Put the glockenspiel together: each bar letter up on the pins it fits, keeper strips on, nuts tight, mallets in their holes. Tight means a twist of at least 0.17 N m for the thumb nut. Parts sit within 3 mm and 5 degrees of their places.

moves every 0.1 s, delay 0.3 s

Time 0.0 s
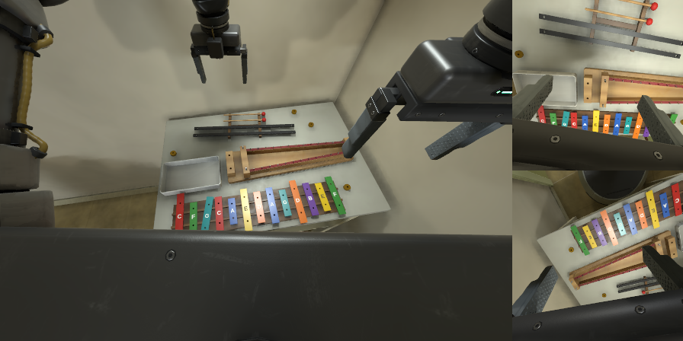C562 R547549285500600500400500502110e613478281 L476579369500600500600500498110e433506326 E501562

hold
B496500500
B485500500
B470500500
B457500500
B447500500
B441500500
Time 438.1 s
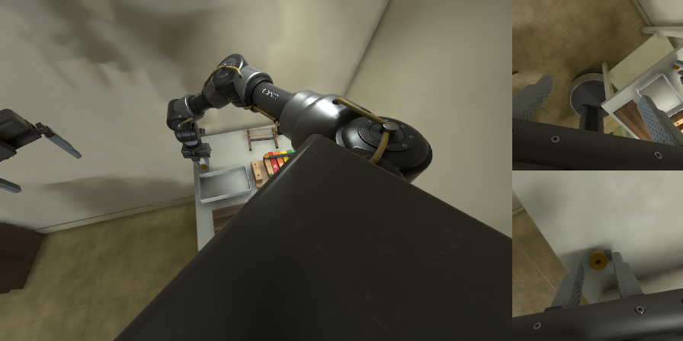C557 R436668366500600500600500503037e486563363 L381581303500600500566500575110e386508242 E451557

R500505500
R500503500
hold
hold
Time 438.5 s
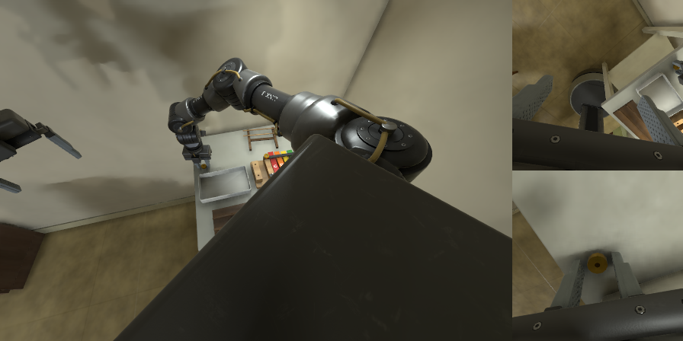C557 R436670366500600500600500503037e486565362 L381581303500600500566500575110e386508242 E451557

hold
R500500500500500500495
hold
R500500499500500500495
R500500499500500500495
hold
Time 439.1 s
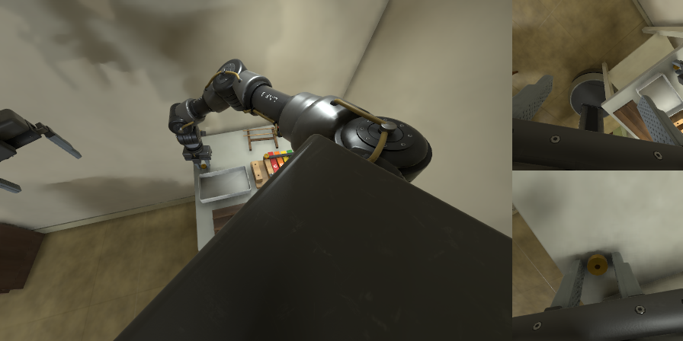C557 R436671366500600500600500503037e486566362 L381581303500600500566500575110e386508242 E451557

hold
R500500500500500500495
R500500500500500500495
hold
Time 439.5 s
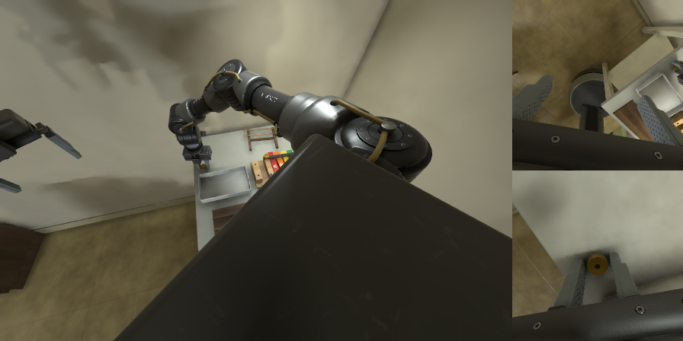C557 R436671366500600500600500503028e486566362 L381581303500600500566500575110e386508242 E451557

R500500500500500500495
hold
R500500500500500500495
R500500500500500500504
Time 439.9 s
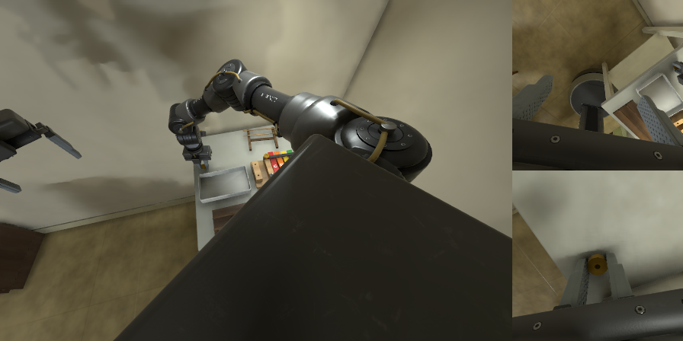C557 R436671366500600500600500503024e486566362 L381581303500600500566500575110e386508242 E451557

hold
hold
hold
hold
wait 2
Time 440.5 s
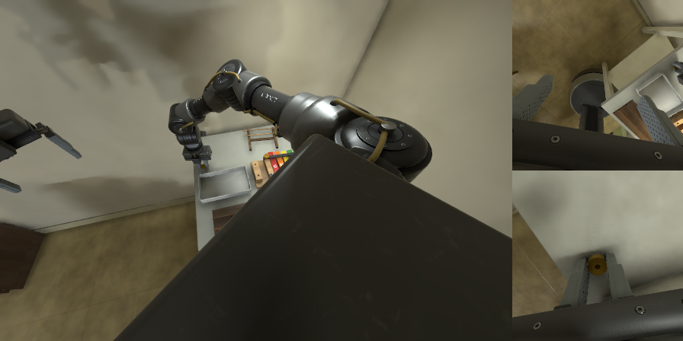C557 R436671366501600500600500503023e486566362 L381581303500600500566500575110e386508242 E451557

hold
R500499500
R500498500
R500497500
R500497500
R500496500
R500496500
R500495500
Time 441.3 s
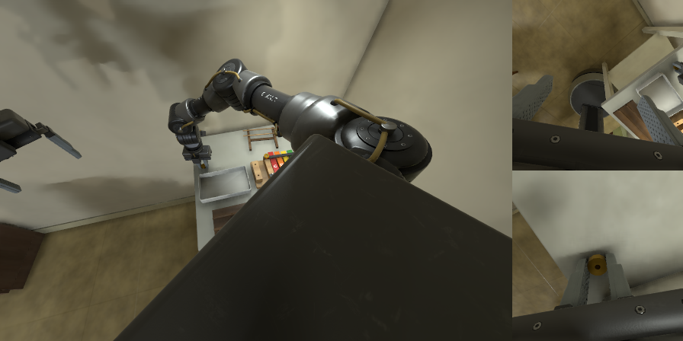C557 R436671366500600500600500503023e486566362 L381581303500600500566500575110e386508242 E451557

R501494499
R501493499
R500493500
R500492500
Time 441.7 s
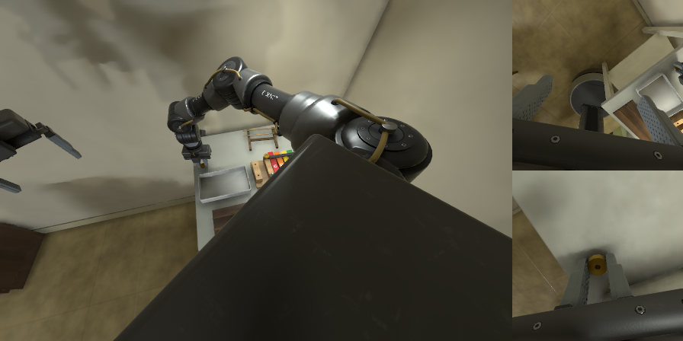C557 R436669366500600500600500503023e486565362 L381581303500600500566500575110e386508242 E451557

R501488500500498500500
R504485499500496500500
R508483498500493500500
R513484498500490500500
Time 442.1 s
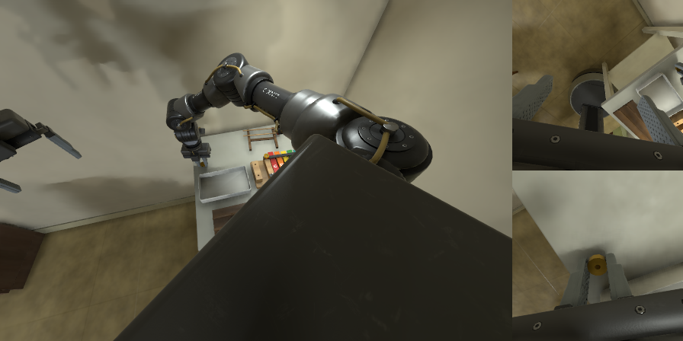C557 R436666366500600500600500503023e487563363 L381581303500600500566500575110e386508242 E451557

R517487497500487500500
R520489495500485500500
R522490493500483500500
R523490493499482500500
